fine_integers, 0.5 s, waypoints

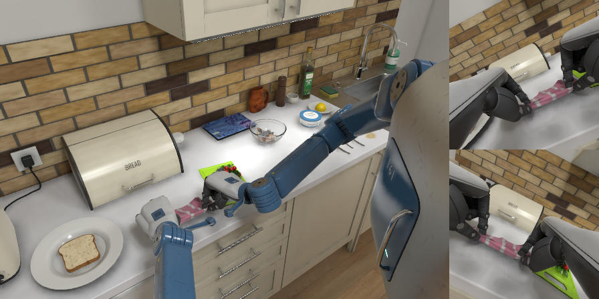R 597 -353 950, 43 -11 -90, 66 -64 40, 0, tips 10 57 175, 26 68 177, 9 64 89, -14 61 79, -31 59 72. L 699 -249 952, 12 -43 -89, -67 63 -40, 0, tips 22 -54 178, 28 -73 179, 9 -64 89, -14 -61 80, -31 -59 72. Camera 370 439 1765, 16 -80 -58, -98 -19 -2
59688,-35297,95036,25621,11479,5158,0,1030,5679,17547,2618,6826,17714,949,6432,8906,-1423,6142,7931,-3126,5937,7168,69935,-24916,95230,11222,-27943,7086,0,2210,-5360,17756,2807,-7319,17881,947,-6359,8897,-1421,-6083,7952,-3109,-5938,7223

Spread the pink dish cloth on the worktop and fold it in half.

58544,-34357,94254,26127,11635,4823,0,2336,7517,16949,2768,5221,16989,951,6430,8914,-1474,6129,7933,-3115,5934,7144,68907,-23708,94296,11219,-27885,6235,0,2350,-7810,16859,2762,-4926,16855,968,-6324,8960,-1441,-6118,7902,-3033,-5896,7230
